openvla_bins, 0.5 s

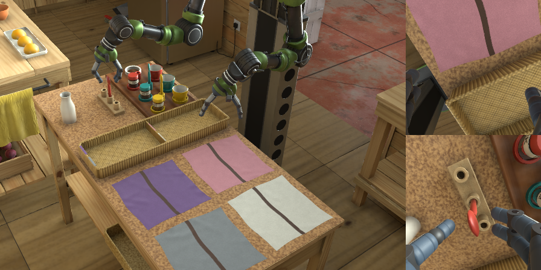R -391 -233 1980, -3 79 61, 96 -15 25, 45, tips 0 -32 145, 12 30 147, -12 30 147. L 70 -83 1831, -8 80 60, -99 -2 -12, 126, tips 0 75 145, 12 -74 147, -12 -74 147. Base. Camera 1183, 3 -79 -61

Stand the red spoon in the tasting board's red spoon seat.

128 128 128 128 128 128 72 128 132 128 128 124 128 128 124 128 128 128 128 128 128 128 255 128 128 128 128 128 128 128 128 128 128 128 128
